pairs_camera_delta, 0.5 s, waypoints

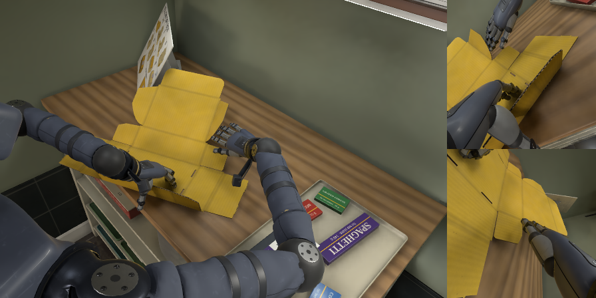R 53 21 1091, 17 32 93, -75 -57 33, 29, tips 56 104 74, 27 145 95, 4 152 104, -17 145 98, -40 123 85. L -188 130 994, -3 75 67, -68 48 -56, 96, tips 15 12 123, 21 -105 124, 6 -105 125, -12 -107 122, -28 -105 102. Base. Camera 1653, 3 -75 -66

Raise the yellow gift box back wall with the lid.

R: position x=+31 y=+15 z=+2 rotation rx=+0.1 ry=-0.2 rz=+0.0 grip=+2 thumb thumb_x=+1 thumb_y=+0 thumb_z=-1 index index_x=+0 index_y=+1 index_z=-1 middle middle_x=+0 middle_y=+4 middle_z=-4 ring ring_x=+0 ring_y=+0 ring_z=+0 little little_x=+0 little_y=+0 little_z=+0 | L: position x=-1 y=+13 z=+5 rotation rx=-2.9 ry=-0.5 rz=+2.3 thumb thumb_x=+0 thumb_y=+0 thumb_z=+0 index index_x=+0 index_y=+0 index_z=+0 middle middle_x=+4 middle_y=+7 middle_z=+3 ring ring_x=+0 ring_y=+0 ring_z=+0 little little_x=+0 little_y=+0 little_z=+1 | base forward=+0 left=+0 turn_left=+0.0
